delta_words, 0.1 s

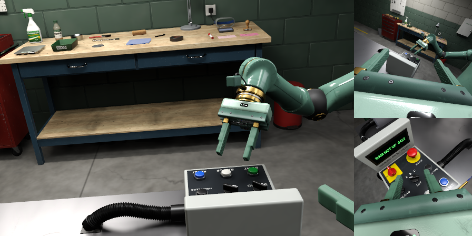R 93 408 704, -39 62 -68, -87 -1 48, 52. L 193 235 327, -38 7 92, 92 -7 38, 110. Camera 1468, -3 41 91, 100 8 0

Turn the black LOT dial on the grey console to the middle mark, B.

R left 6 down 17 near 10 tipaway 0 L right 0
